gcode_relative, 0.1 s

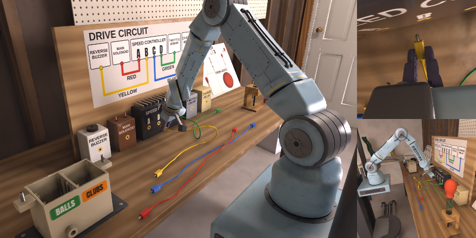R 623 -95 53, 42 0 -91, 0 -100 0, 13. Camera -63 600 523, 60 -69 -41, -75 -66 0

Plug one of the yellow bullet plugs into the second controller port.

G91 G1 X0.4 Y-0.7 Z-0.3 A0.0 B0.0 C0.0 S0.0
